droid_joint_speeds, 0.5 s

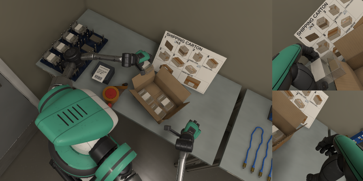R joints 85 102 -59 134 -98 61 -148, 431 -333 1059, 14 1 -99, 99 8 14, 62, tips 15 8 125, 21 86 125, 4 86 126, -13 86 122, -27 88 109. L joints 83 40 -61 110 44 -86 55, 576 99 1051, 20 -1 -98, -98 7 -20, 51, tips 15 -12 124, 24 -78 125, 6 -78 125, -10 -42 56, -22 -42 51. Torso joints 229. Base. Camera -2 -268 2122, 35 24 -91, 69 -72 8

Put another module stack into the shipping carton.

[0.00, 0.00, 0.00, 0.00, 0.00, 0.00, 0.00, 0.35, 0.000, 0.000, 0.000, 0.000, 0.000, 0.000, 0.000, 0.000, 0.000, 0.000, 0.000, 0.000, 0.000, 0.000, 0.000, 0.08, -0.49, -0.18, -0.23, -0.19, -0.11, 0.20, 0.62, 0.000, 0.000, 0.000, 0.000, 0.000, 0.000, 0.000, 0.000, 0.000, 0.000, 0.000, 0.000, 0.000, 0.000, 0.000, 0.001, 0.000, 0.000, 0.000]
